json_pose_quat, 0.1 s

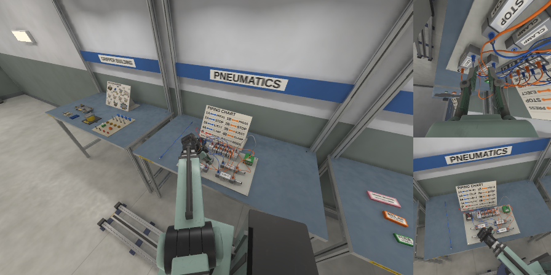R 118 -492 141, -47 -21 -86, 41 -91 0, 24. Base. Camera -22 89 852, 20 -74 -65, -96 -27 0
{"arm": {"position": [0.118, -0.492, 0.141], "rotation": [0.055, 0.942, 0.205, -0.261], "gripper": 0.024}, "base": [0.000, 0.000, 0.000]}

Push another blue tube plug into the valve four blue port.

{"arm": {"position": [0.151, -0.526, 0.171], "rotation": [0.076, 0.912, 0.350, -0.200]}}
